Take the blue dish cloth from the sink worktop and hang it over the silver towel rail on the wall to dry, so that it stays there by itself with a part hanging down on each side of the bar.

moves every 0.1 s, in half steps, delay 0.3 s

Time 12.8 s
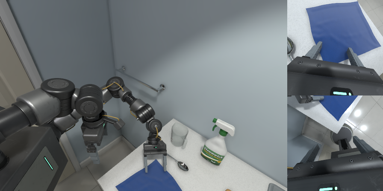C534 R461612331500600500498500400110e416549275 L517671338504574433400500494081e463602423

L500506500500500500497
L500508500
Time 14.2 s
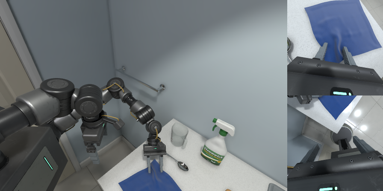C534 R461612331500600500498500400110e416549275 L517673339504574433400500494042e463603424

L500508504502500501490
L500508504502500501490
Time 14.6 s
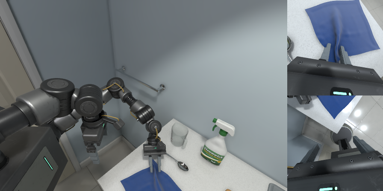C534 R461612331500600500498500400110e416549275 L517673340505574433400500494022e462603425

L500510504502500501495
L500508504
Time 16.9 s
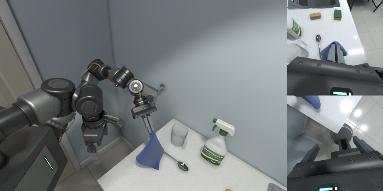C534 R462612331500600500498500400110e416549275 L510616360540568438412509453005e431581442

L481418560496464489500
L482426567495462491500
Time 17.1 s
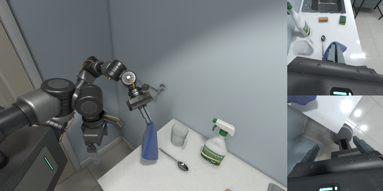C534 R461612331500600500498500400110e416549275 L507605365550565443420511441005e424577444

L481434573495462491500e450492512
L480442581495462491500e453498516
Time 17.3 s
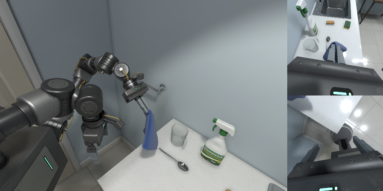C534 R461612331500600500498500400110e416549275 L505596372560562449429512431005e417575446

L480446586495462491500
L479448587496462489500
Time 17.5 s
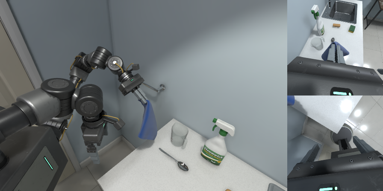C534 R461612331500600500498500400110e416549275 L503589380568559457439513422004e412574447

L479450587498462490500
L479450587497462492500
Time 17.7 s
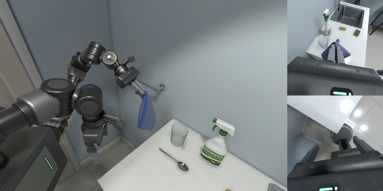C534 R462612331500600500498500400110e416549275 L501583389576556465451513414004e407574449

L479450587495462491500
L477450588496462489500e445480490
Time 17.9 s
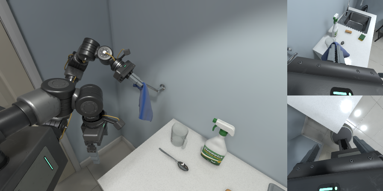C534 R461612331500600500498500400110e416549275 L498578399582552475464513408004e401573450

L476450590496462489500e438472482
L474448589496460489500e440470477
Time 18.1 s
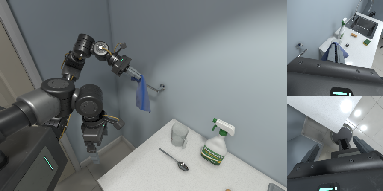C534 R461612331500600500498500400110e416549275 L496572408586549486477512404004e397573450

L475450588495460491500e456474477
L477450588495462491500e462474473
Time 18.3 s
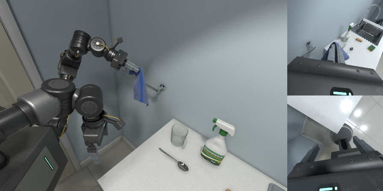C534 R462612331500600500498500400110e416549275 L493567418589546497491511401004e390570449

L478450591497462492500e463472470
L474450589498462490500
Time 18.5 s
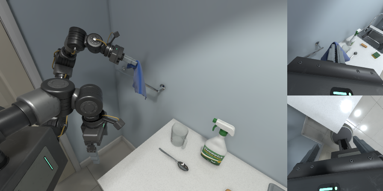C534 R461612331500600500498500400110e416549275 L490561428590542509505509401004e385568447

L473450587496462489500
L475456577497466492500
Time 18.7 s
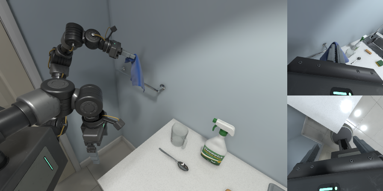C534 R462612331500600500498500400110e416549275 L487556437590540520518507402004e381565444

L480464566498470495500
L486472549498478495500
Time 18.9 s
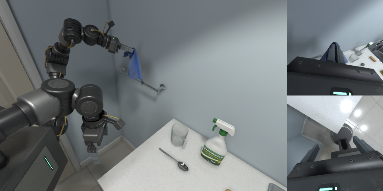C534 R461612331500600500498500400110e416549275 L484551447588537531532504405004e379563441

L492482532500486496500
L497490516501492498500
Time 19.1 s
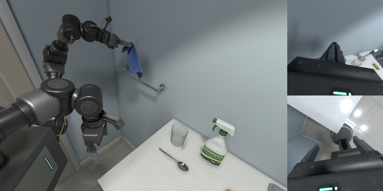C534 R461612331500600500498500400110e416549275 L482547454585536540542502409004e379561439

hold
L501500498500498500500
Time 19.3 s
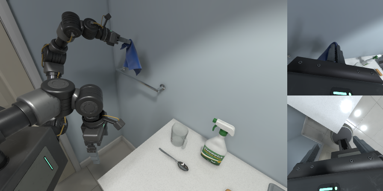C534 R462612331500600500498500400110e416549275 L481545458583534544546501411004e379560438

hold
hold
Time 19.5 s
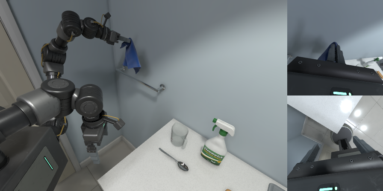C534 R461612331500600500498500400110e416549275 L481544459582534545548501412004e379560438

hold
hold
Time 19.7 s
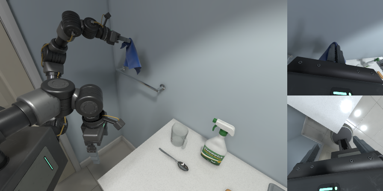C534 R462612331500600500498500400110e416549275 L481544459582534545548501412004e379560438

hold
hold
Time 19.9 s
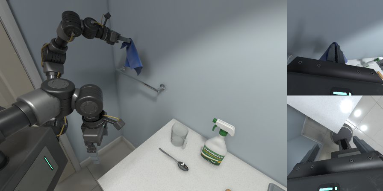C534 R461612331500600500498500400110e416549275 L481544459582534545548501412004e379560438

hold
hold
